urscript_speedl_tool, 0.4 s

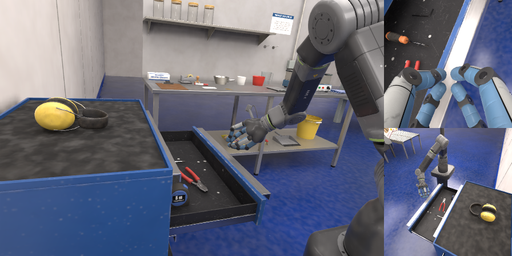R 185 327 831, -66 66 37, 69 72 -7, 15, tips 0 -14 147, 16 0 147, 0 17 147, -15 0 146. Camera 449, 3 32 95, 100 -8 0

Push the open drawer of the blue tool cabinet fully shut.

speedl(in_tool([0.045, 0.094, 0.019, 0.06, -0.23, 0.11]), a=5)
rq_move(231)
set_thumb([0.000, -0.002, 0.001])
set_index([0.000, 0.000, 0.000])
set_middle([0.000, -0.003, 0.000])
set_ring([-0.003, 0.000, 0.001])
